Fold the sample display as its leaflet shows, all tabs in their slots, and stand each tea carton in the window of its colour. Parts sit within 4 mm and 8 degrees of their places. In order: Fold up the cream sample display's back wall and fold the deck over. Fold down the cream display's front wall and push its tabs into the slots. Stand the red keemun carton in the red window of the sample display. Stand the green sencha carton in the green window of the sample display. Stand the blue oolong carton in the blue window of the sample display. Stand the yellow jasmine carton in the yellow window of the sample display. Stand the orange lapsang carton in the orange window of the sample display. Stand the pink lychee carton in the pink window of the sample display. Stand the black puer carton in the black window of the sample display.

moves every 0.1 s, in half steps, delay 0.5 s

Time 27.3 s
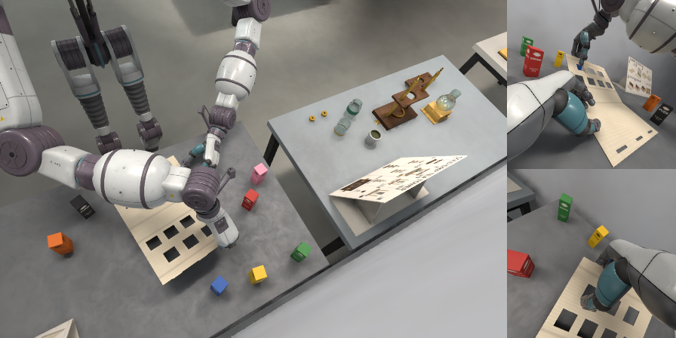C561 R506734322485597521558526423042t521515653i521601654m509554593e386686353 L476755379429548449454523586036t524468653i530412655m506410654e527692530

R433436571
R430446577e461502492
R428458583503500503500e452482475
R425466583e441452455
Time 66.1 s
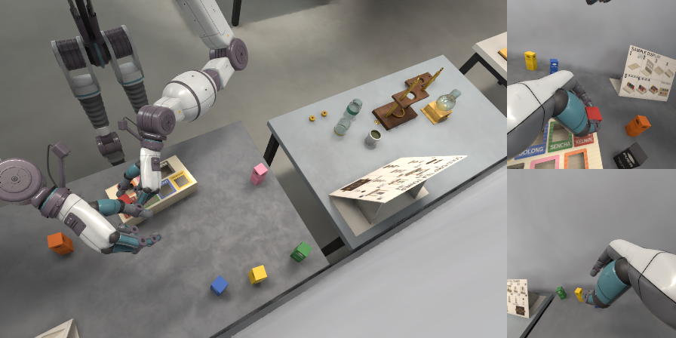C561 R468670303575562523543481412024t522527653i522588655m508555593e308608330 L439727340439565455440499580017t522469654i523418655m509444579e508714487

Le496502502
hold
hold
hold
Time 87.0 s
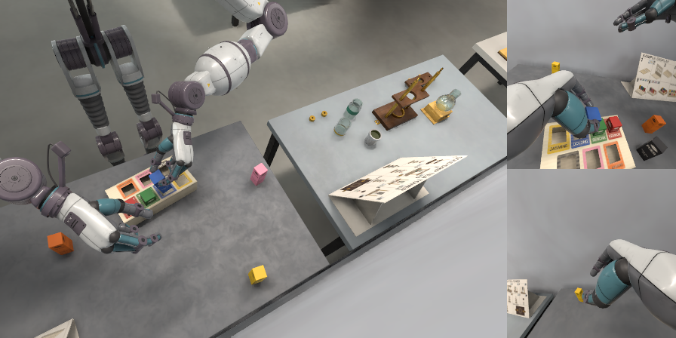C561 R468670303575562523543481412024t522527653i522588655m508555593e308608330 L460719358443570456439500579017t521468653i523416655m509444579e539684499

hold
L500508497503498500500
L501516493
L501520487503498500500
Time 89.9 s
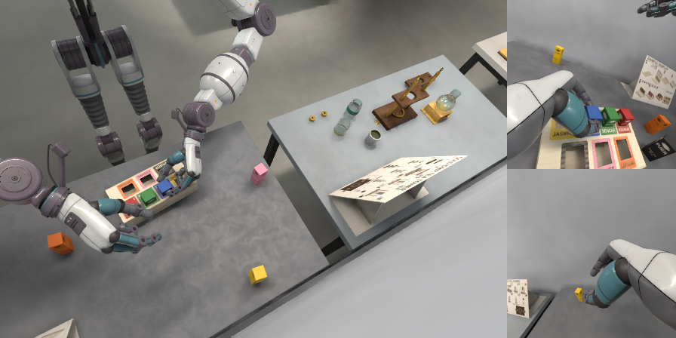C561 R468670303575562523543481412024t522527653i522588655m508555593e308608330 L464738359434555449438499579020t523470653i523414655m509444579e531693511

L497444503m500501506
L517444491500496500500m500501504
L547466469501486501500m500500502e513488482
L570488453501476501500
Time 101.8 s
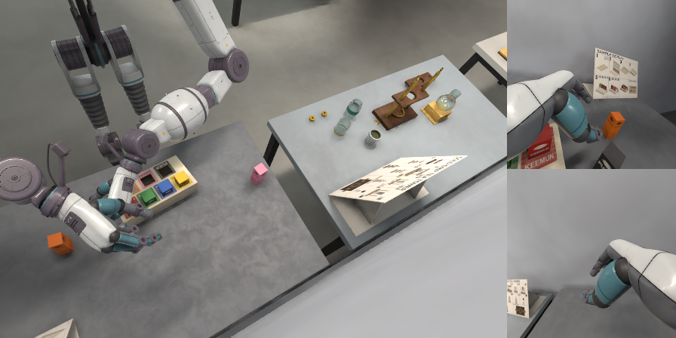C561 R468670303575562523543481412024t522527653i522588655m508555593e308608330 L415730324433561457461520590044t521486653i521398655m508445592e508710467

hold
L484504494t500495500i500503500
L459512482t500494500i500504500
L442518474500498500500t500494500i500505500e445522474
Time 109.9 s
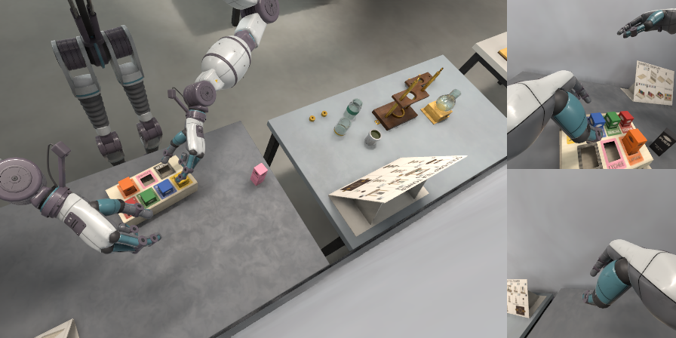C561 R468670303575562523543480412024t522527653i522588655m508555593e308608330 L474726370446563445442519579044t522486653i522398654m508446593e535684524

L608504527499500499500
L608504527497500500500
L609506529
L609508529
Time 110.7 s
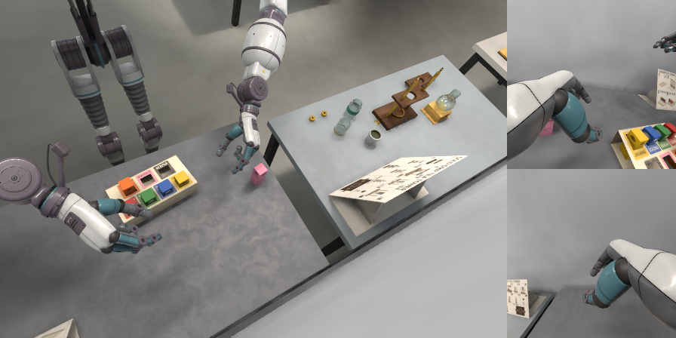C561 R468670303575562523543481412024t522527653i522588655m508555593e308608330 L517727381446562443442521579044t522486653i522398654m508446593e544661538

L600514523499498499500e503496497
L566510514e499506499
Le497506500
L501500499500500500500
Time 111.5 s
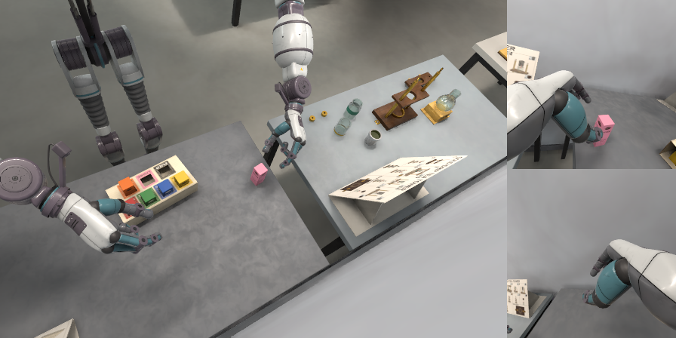C561 R468670303575562523543481412024t522527653i522588655m508555593e308608330 L553731389447562442441523578044t522486653i522398654m508446593e546654540

L454522467t500494500i500505500
L444532460i500505500
L459532468500498500500t500496500i500505500
L474530481t500496500i500505500
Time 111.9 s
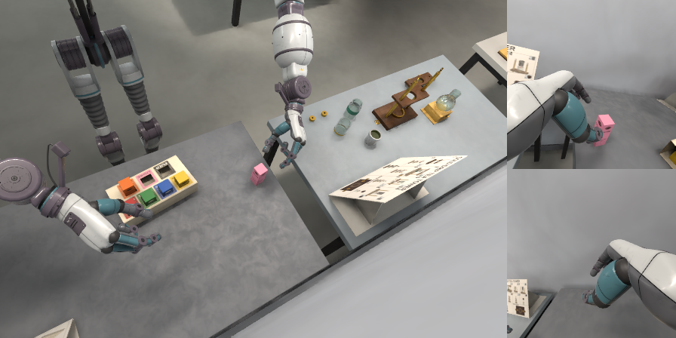C561 R468670303575562523543481412024t522527653i522588655m508555593e308608330 L552731389447562442441523578044t522486653i522398654m508446593e546654540

L485524492
Lt500499500i500501500
L500506500t500496500i500505500m500500498
Lt500499500i500501500m500501500
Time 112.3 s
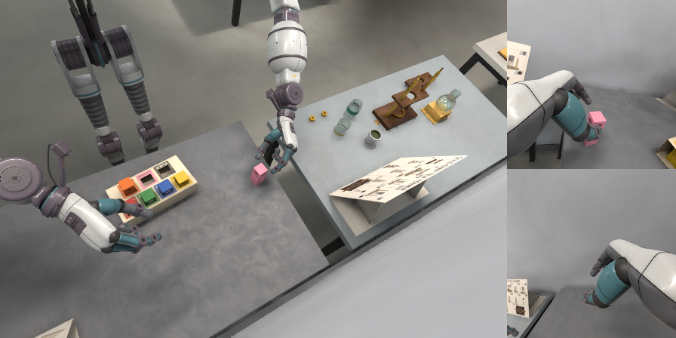C561 R468670303575562523543481412024t522527653i522588655m508555593e308608330 L544735383447562442441523578036t522481653i522403654m508446593e545659537

Lt500498500i500502500m500501500
Lt500501500i500498500m500500501
Li500499500
Lt500499500i500501500
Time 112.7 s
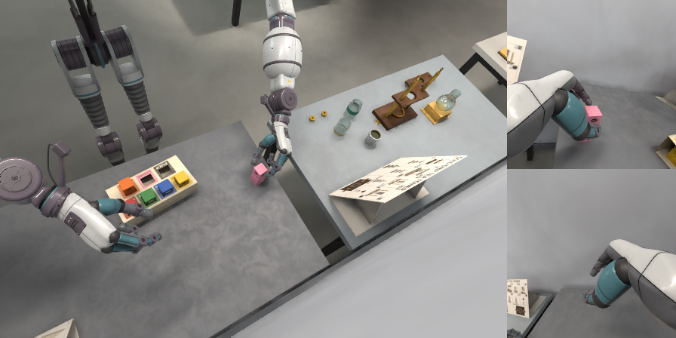C561 R468670303575562523543480412024t522527653i522588655m508555593e308608330 L542739382447562442441523577030t521477653i522407654m508446592e543665535

Lt500495500i500505500
L500502500t500492500i501508500
Lt500490500i501510500
Lt500490500i501511500
Lt500501500i500501500
L500498500t500498499i500503499m500500498
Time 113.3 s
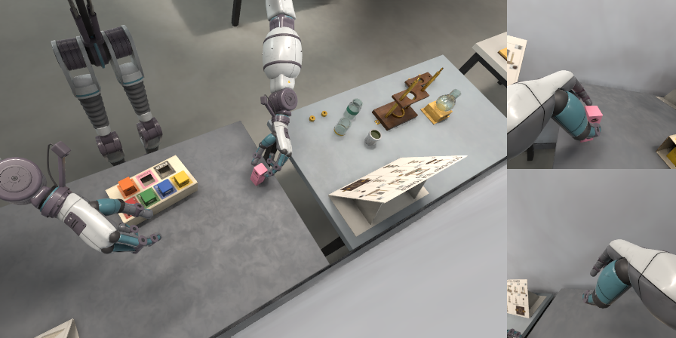C561 R468670303575562523543481412024t522527653i522588655m508555593e308608330 L542739382447562442441523577029t521477653i522408654m508446593e543665535

L500488500t501494498i501507498m500501496
L494474500t501492498
L475450504504500501500t500490498i501509498m500500496
L449434508510500504500m500500496
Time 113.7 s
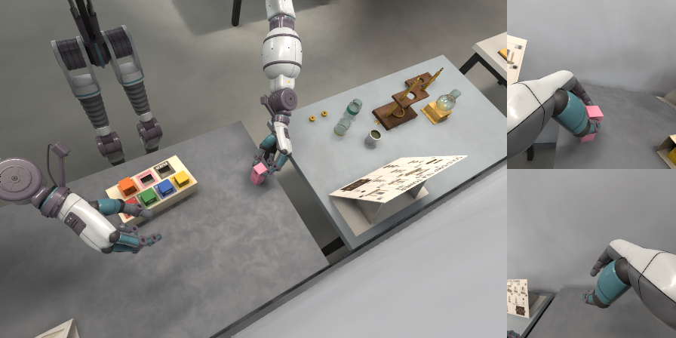C561 R468670303575562523543481412024t522527653i522588655m508555593e308608330 L542739382447562442441523577017t522469654i523415655m509446593e543665535

L425434511513500504500t501491498m500500496
L410450513517502505500m500500496
L400466512519502503500m500500496e525434490
L396470511519502503500
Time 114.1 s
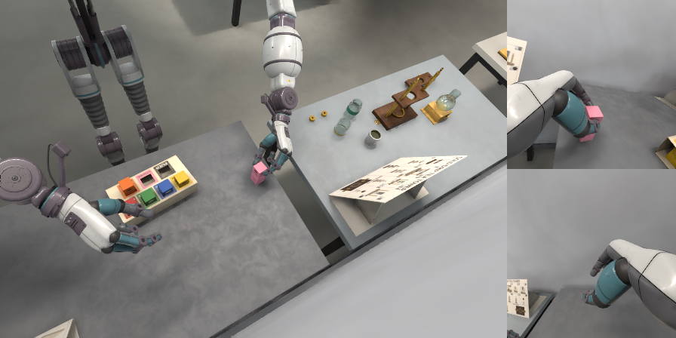C561 R468670303575562523543481412024t522527653i522588655m508555593e308608330 L541736382447562442441522577017t522469653i523416655m509447589e545661536

L387480511516504503500m500499497
L393484505513504501500
L390486500511504499500
L388488496511502499500m500499498
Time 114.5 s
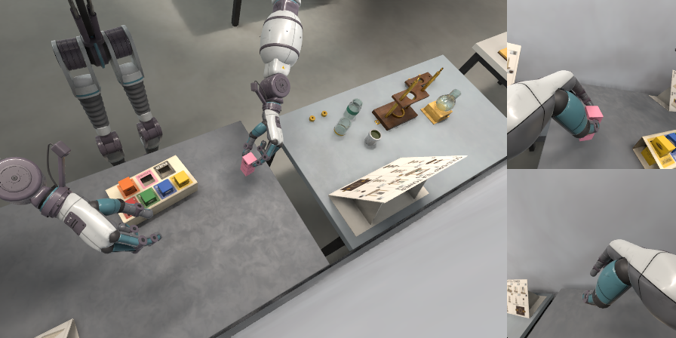C561 R467670303575562523543481412024t522527653i522588655m508555593e308608330 L527725384445565447440514579016t521468653i523416655m509446584e550645536

L388492493507502498500
L389494488506502497500e497552459
L390496484504502496500e493562448
L391496477503502494500e490572440
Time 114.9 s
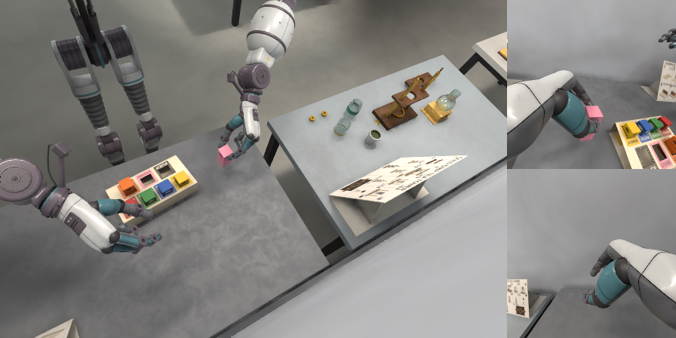C561 R468670303575562523543481412024t522527653i522588655m508555593e308608330 L505721386444570455441505581017t521468653i523416655m509445580e551644533

L390502473501502493500e480588433
L392502467497502492500e472596426
L396504457495502490500e463600418
L401512451494502489500e455602413
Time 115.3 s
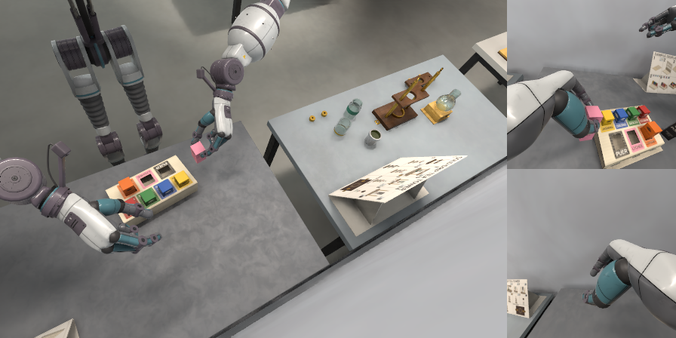C561 R468670303575562523543481412024t522527653i522588655m508555593e308608330 L483719385445573459442502581017t521468653i523416655m509445579e551655525

L411518441492502488500e445598412
L425532440491500486500e442588421
L454524456
L481510480
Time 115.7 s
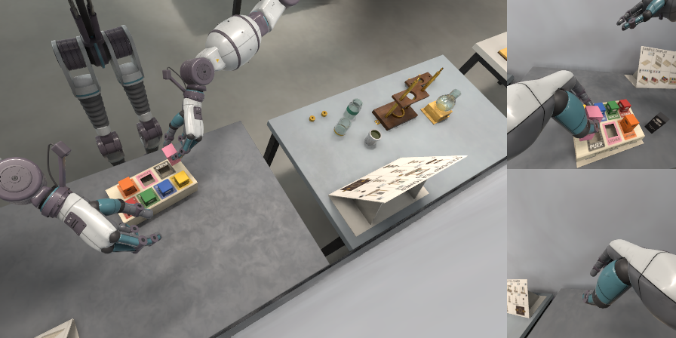C561 R468670303575562523543480412024t522527653i522588655m508555593e308608330 L461719379448575460443505582017t521468653i523416655m509445578e545673511

hold
Lt502491498
hold
hold
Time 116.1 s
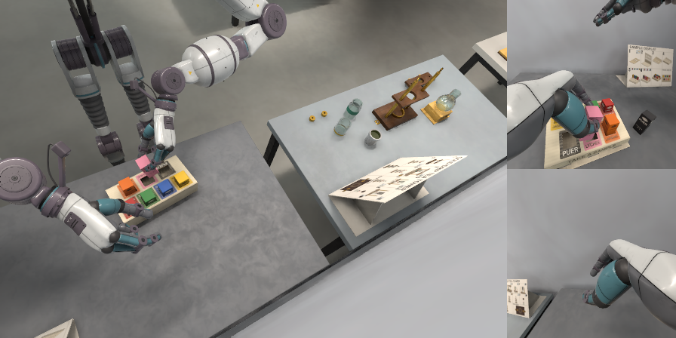C561 R468670303575562523543481412024t522527653i522588655m508555593e308608330 L445724368454577456444514582017t521468653i523416655m509445578e535690496

hold
L501502499
hold
hold
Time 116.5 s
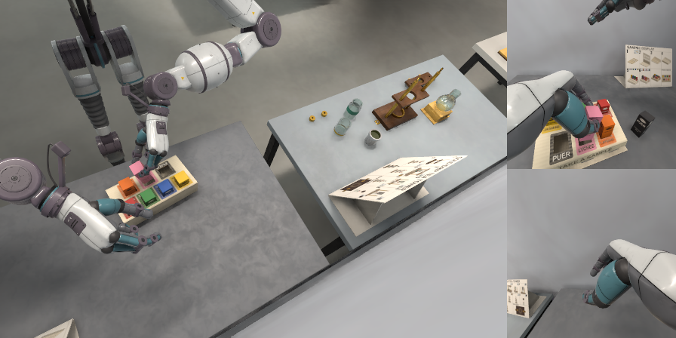C561 R468670303575562523543480412024t522527653i522588655m508555593e308608330 L444724367455577455444515582017t521468653i523416655m509445578e535690495

hold
hold
L500510500499500499500
L500518500498500496500
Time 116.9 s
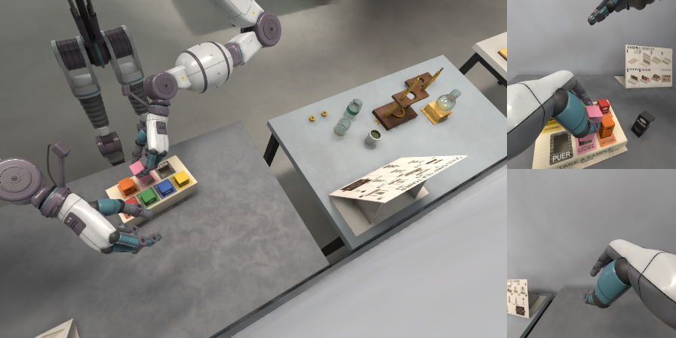C561 R468670303575562523543481412024t522527653i522588655m508555593e308608330 L444724367455577455444515582017t522468653i523416655m509445578e535690495

L500522494
L501520490497500500500
L508524497492500509500
L518530510485500519500
L522540520481500524500e490504577
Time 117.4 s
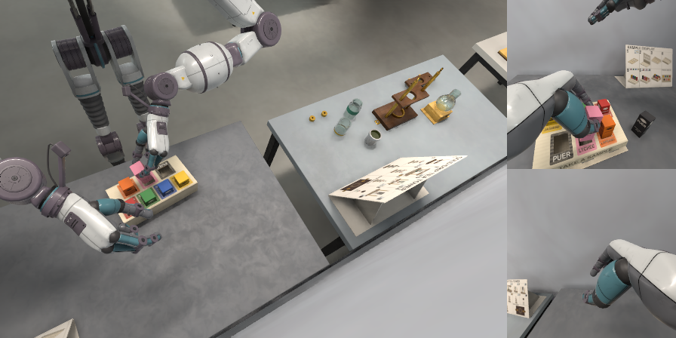C561 R468670303575562523543481412024t522527653i522588655m508555593e308608330 L444725367455577455444515582017t522468653i523416655m509445578e535691496

L521548522481500524500
L512544514488502516500
L503532506
L500512497
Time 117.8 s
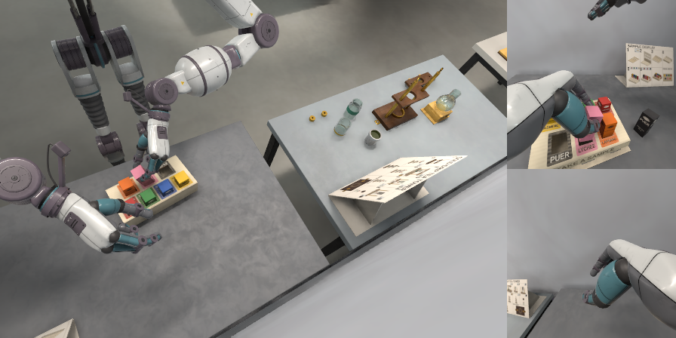C561 R468670303575562523543481412024t522527653i522588655m508555593e308608330 L444729365455576453444517581017t522468653i523416655m509445578e533693498

L499506499500498500500
hold
hold
L500502500
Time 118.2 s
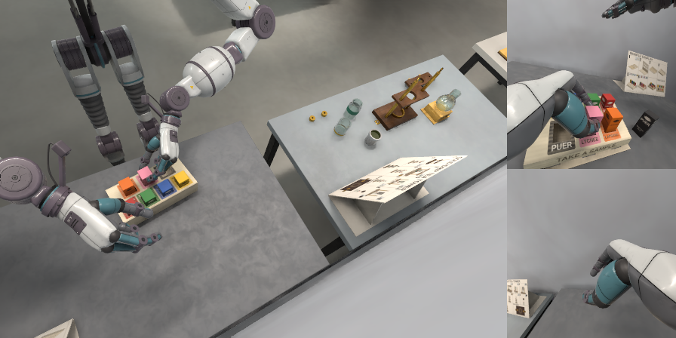C561 R468670303575562523543480412024t522527653i522588655m508555593e308608330 L447737369444563447442516580017t522468653i523416655m509445578e530694511

Lt500496499i500504499
L500504500t500501500i500501500
Li500499500
L500502500
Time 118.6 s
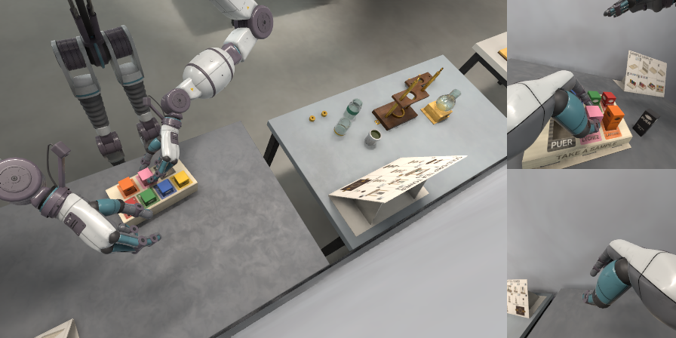C561 R468670303575562523543481412024t522527653i522588655m508555593e308608330 L447738369444563446442517580017t522468653i523416654m509445578e529695512

Lt500501500i500499500
Li500499500
L500498500t499505500i499495500m500500501
L500496500t499509500i499491500m500501507
L499488501t499511500i499489500m500502509
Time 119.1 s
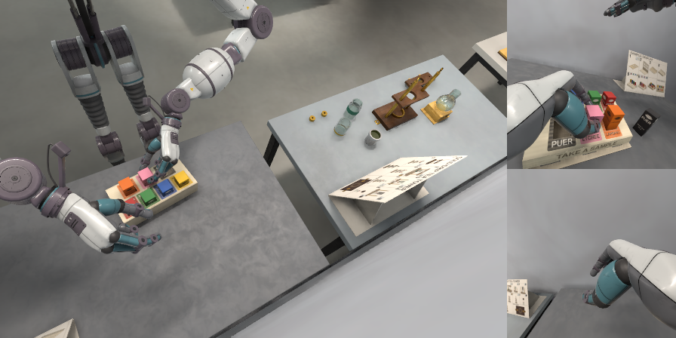C561 R468670303575562523543481412024t522527653i522588655m508555593e308608330 L447739369444563446442517580020t522470653i523415655m509445578e529696512

L497476503t500512501i500489500m500501509
L496460504m500500507
L497444503t500504500i500496500m500499505e524476489
L480448492
L445468474499496499500
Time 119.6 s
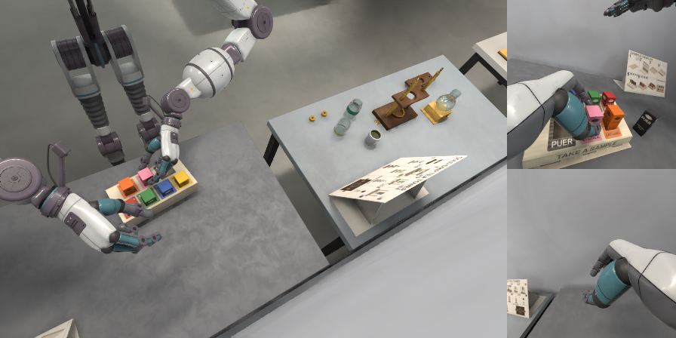C561 R468670303575562523543481412024t522527653i522588655m508555593e308608330 L447738369444563446442517580032t521478653i521406655m509446585e529695512

L415492463499490499500e435576441
L403502458497484497500e411594438
L403506458496482496500e395592440
L402512459496482496500e383590445
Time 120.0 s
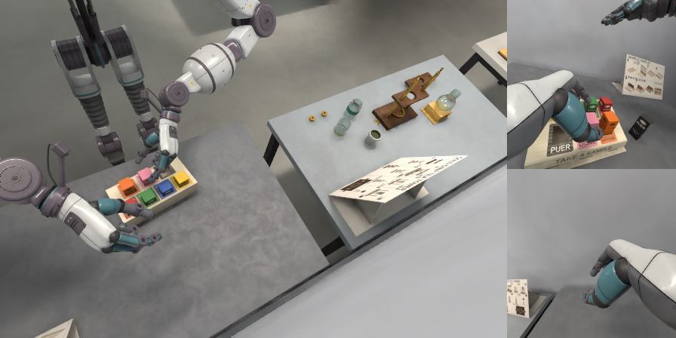C561 R468670303575562523543480412024t522527653i522588655m508555593e308608330 L446728369444563446442517579043t521486653i522398655m509446592e532692510

L406516458496480496500e377582448
L406522458496480496500e373574450
L425518467497484497500e396554463
L458510484e444528481
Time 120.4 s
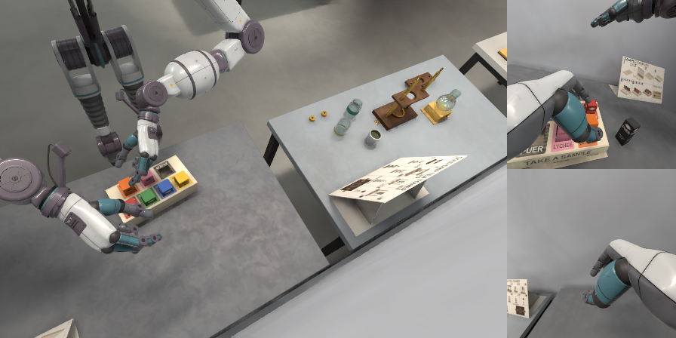C561 R468670303575562523543481412024t522527653i522588655m508555593e308608330 L431728362449562441436519575044t521486653i522398655m509445592e522704501

Le484508497
hold
hold
hold
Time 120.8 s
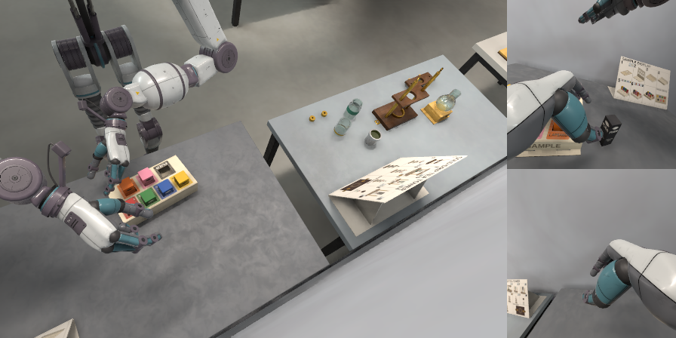C561 R468670303575562523543481412024t522527653i522588655m508555593e308608330 L413731354459562433428522565044t521486653i522398655m509445592e498720491

L499500499
hold
L499500499
hold
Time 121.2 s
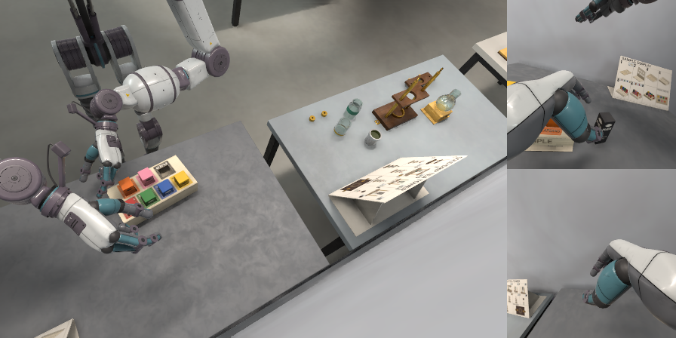C561 R468670303575562523543481412024t522527653i522588655m508555593e308608330 L410731353460562432426523564044t521486653i522398655m509445592e491724488

hold
hold
hold
L482508475500498500500t500495500i500503500
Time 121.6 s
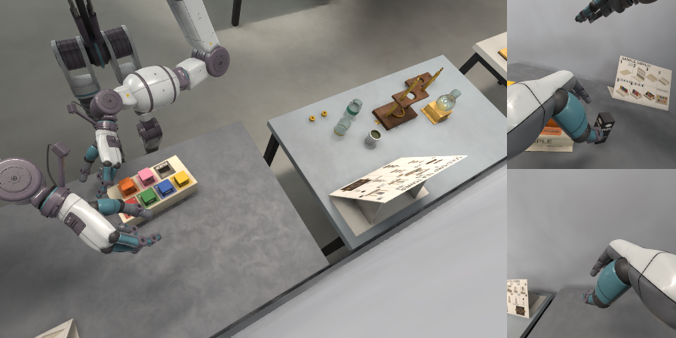C561 R467670303575562523543481412024t522527653i522588655m508555593e308608330 L410731352460562432426523564044t521486653i522398655m509445592e491724488

L467516453t500494500i500505500e458512457
L458522445500498500500t500494500i500505500e454514450
L467526456t500496500i500505500e464508462
L479528473t500497500i500505500e475508480
L492520488t500499500i500502500e487504491
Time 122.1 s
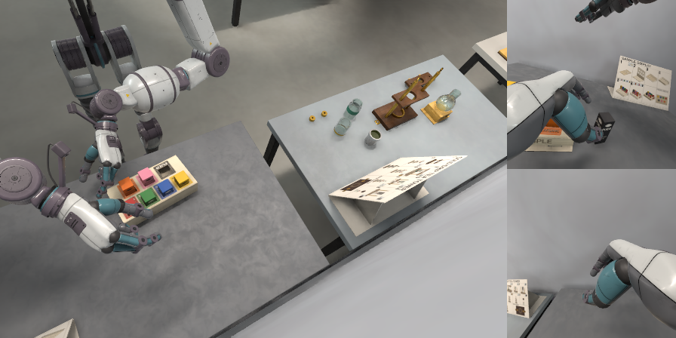C561 R468670303575562523543481412024t522527653i522588655m508555593e308608330 L410731352460562432426522564044t521486653i522398655m509445592e491724488

L500512497t500495499i500505499m500500499e496502499
Lt500499500i500501500m500500501e499500501
Lt500499500i500503500m500500501
Li500499500
